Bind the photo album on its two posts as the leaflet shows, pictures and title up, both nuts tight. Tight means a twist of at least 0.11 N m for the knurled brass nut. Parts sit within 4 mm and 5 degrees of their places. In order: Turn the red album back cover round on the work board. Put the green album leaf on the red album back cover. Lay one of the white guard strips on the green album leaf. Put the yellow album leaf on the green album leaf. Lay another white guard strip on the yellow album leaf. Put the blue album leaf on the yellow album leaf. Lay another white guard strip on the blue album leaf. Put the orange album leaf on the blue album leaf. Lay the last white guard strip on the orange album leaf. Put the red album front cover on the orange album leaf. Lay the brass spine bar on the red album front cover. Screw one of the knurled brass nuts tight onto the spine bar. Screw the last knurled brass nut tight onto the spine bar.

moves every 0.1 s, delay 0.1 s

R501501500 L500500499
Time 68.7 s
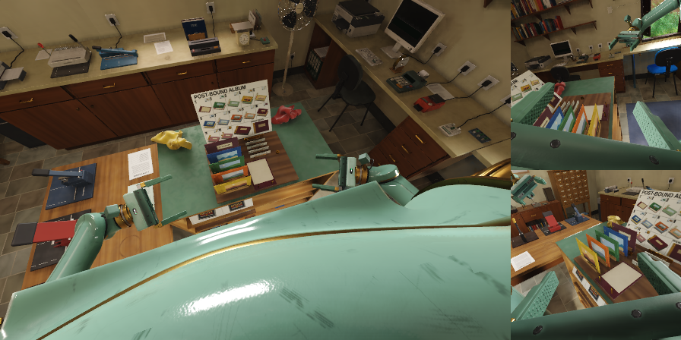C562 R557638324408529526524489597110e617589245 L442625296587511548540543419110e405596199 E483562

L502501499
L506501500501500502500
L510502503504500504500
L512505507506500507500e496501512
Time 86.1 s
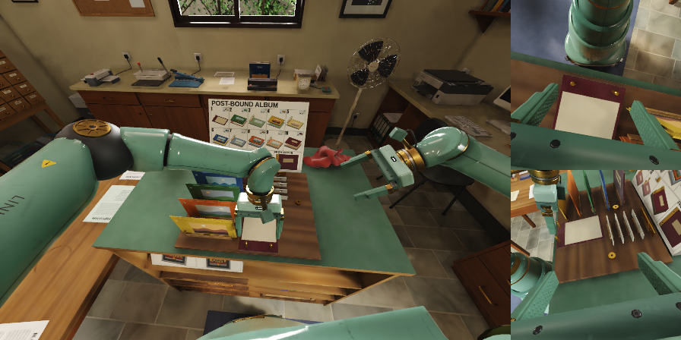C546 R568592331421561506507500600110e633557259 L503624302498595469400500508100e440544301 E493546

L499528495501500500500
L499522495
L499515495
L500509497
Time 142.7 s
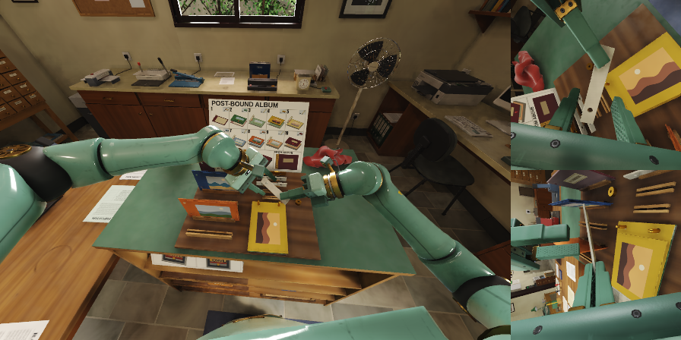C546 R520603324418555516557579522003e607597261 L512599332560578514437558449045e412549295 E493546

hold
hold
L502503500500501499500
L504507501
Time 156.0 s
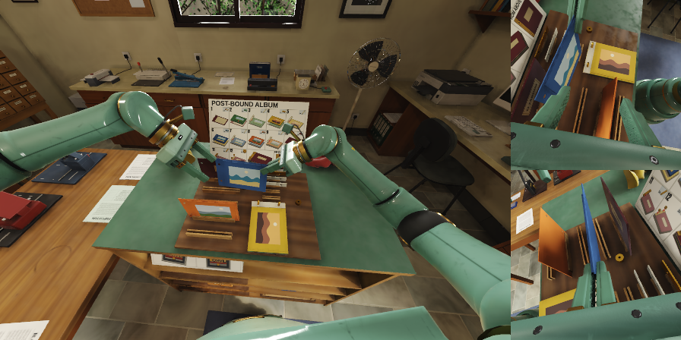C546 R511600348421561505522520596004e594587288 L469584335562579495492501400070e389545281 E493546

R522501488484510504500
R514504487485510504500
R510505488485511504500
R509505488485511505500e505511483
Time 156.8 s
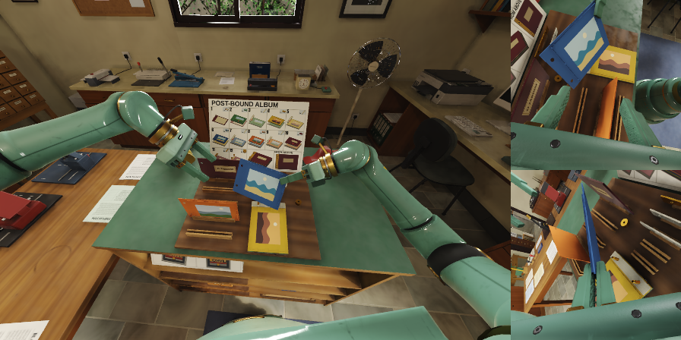C546 R522603337415552508544562565004e603595271 L469584335562579495492501400070e389545281 E493546

R508508486488513508500
R508508486489513508500
R507508485489513508500
R507508485489513508500
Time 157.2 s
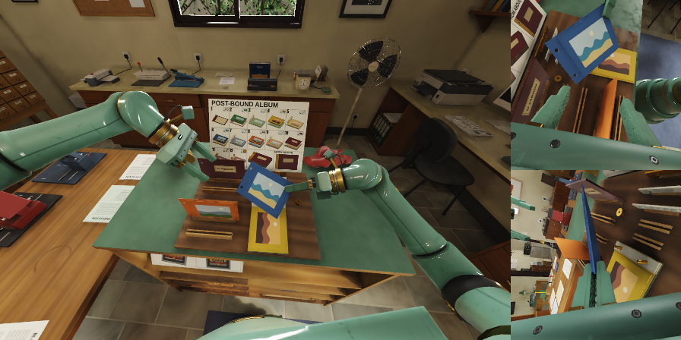C546 R526606331412543517546577544004e604600258 L469584335562579495492501400070e389545281 E493546

R505508483490513508500e495513464
R503508481491514508500e491513459
R501509479492514509500e488512454 L505503499
R500508477493514510500e485510451 L513505498500500501500
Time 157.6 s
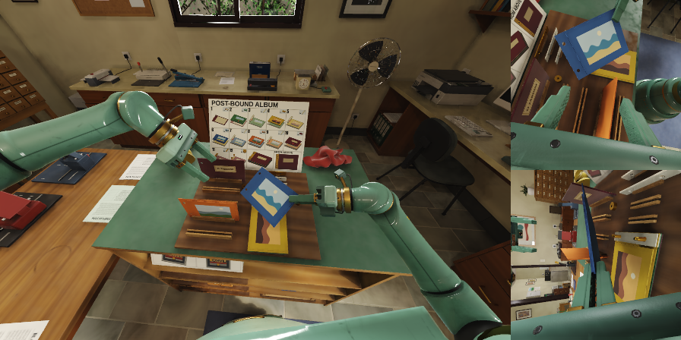C546 R527609323412536530543587523004e600606240 L470585335562579495492501400070e389545281 E493546

R501508477493515509500e482508450 L525509496500500502500
R501509478493515509500 L537513495500500502500
R498509477494515510500 L545517494500500503500
R496508477495515510500 L548518493500500503500
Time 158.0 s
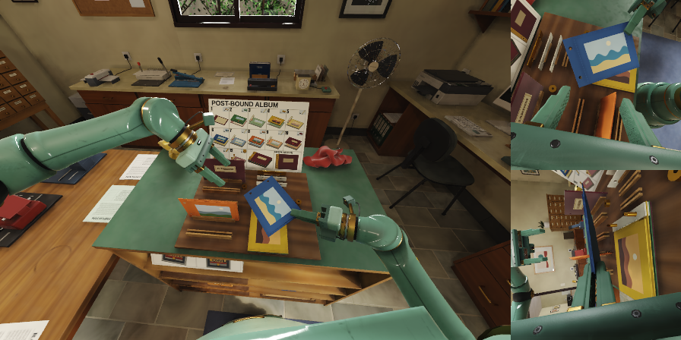C546 R527612313416527547533594505004e591608217 L485589333559581495492500400070e397547287 E493546

R494508478495516509500 L547519493500500503500
R492508478496516509500 L545522494
R492508479497516509500 L539528496501500502500
R491509479497516510500 L530536497
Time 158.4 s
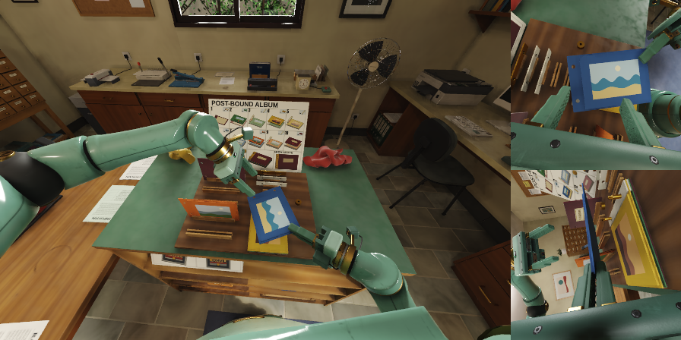C546 R524616304427520565519598492004e574604196 L504599331556583495491500400070e412552294 E493546

R490509478498515510500 L520536498
R488509478498515510500 L512528498
R489509482499513508500 L506517499
R492507487499509506500 L502508500
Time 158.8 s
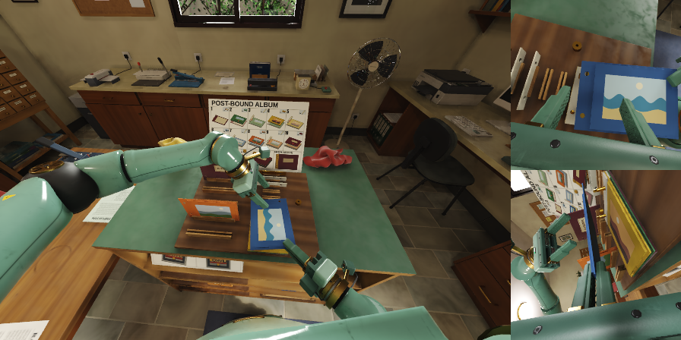C546 R519619295441512579503599487004e557593181 L511611330556583495491500400070e418558295 E493546

R496505492500505504500
hold
R499501499500500500500
hold
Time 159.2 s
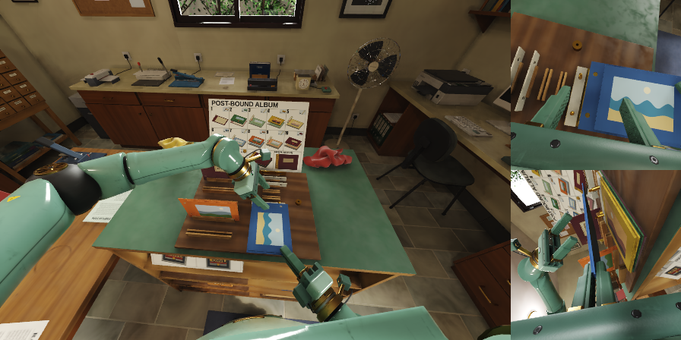C546 R518620293444511582499599487004e553591179 L511611330556583495491500400070e418558295 E493546

hold
hold
R500501503
R500502506e505505504
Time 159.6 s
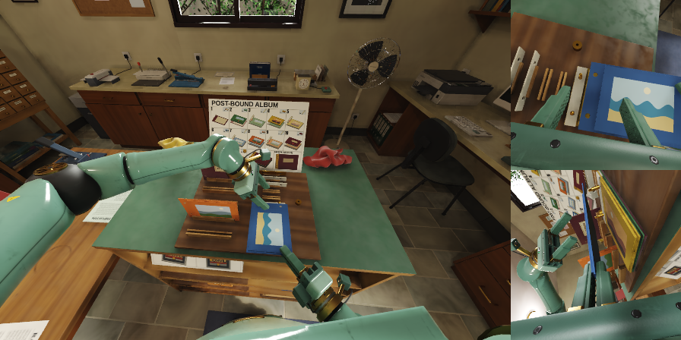C546 R518620293444511582499599486004e553591180 L511611330556583495491500400070e418558295 E493546

R499503511500501500500e509509508
R498503514501502500500e506511510
R499504512e502509509
R500505508e500506507
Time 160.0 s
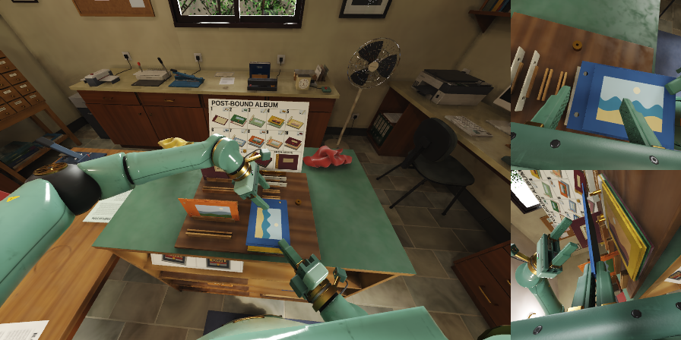C546 R518621298445510583499599487004e555595184 L511611330556583495491500400070e418558295 E493546

R500507504
R500509501
R500512500
R500514499
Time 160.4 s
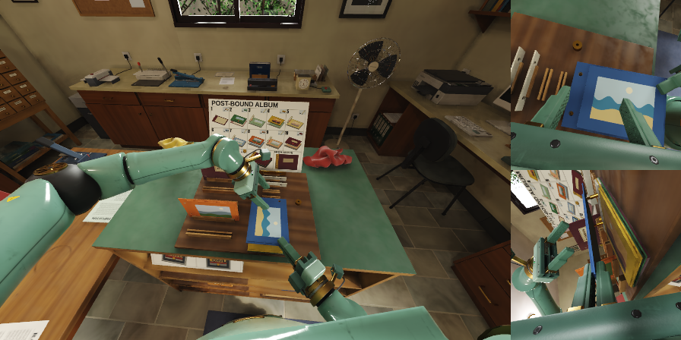C546 R518624300445510583499599487004e555597185 L511611330556583495491500400070e418558295 E493546

R500512499
R501509500
R500505500
hold
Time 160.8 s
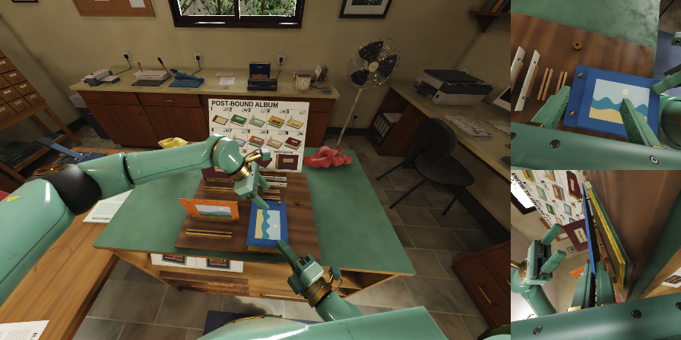C546 R518628300445510583499599487004e555598186 L511611330556583495491500400070e418558295 E493546

R500502499
hold
hold
R500501500500500501516
hold
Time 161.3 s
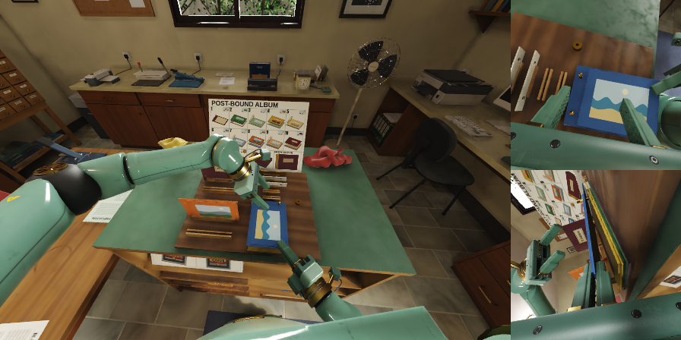C546 R518628300445510583499599487019e554598186 L511611330556583495491500400070e418558295 E493546

hold
hold
R501501498
R505501492499500499500
R511501485498500498500
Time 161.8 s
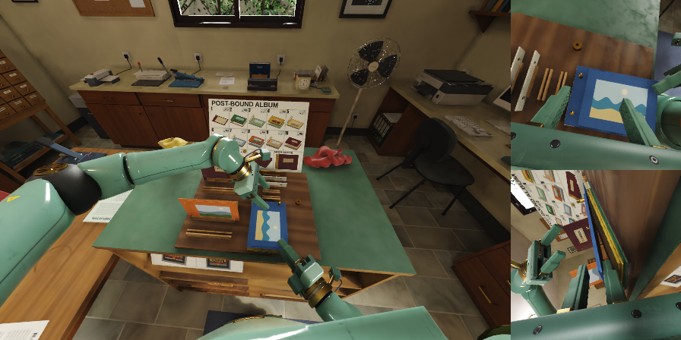C546 R519628298445511583499599486021e555597185 L511611330556583495491500400070e418558295 E493546

R522500478497500498500
R531498475498499498500
R533492482500497497500
R529485493503495495500
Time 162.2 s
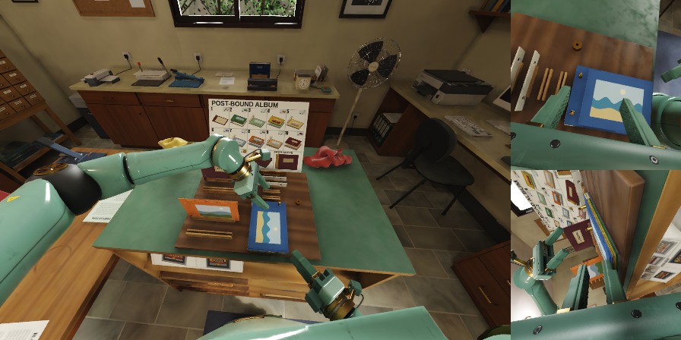C546 R530626290444515582503599484020e563590178 L511611330556583495491500400070e418558295 E493546

R518479501506492492500
R507476506509489490500e531502507
R501481512509488490500
R499488517509488490500
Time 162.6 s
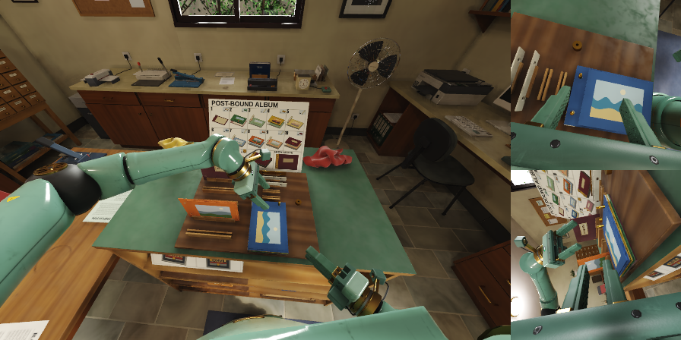C546 R535616292434515574518598496020e577591181 L511611330556583495491500400070e418558295 E493546

R499494520509487489500
R498497521509487489500
R498498522509488489500
R498499522509488489500
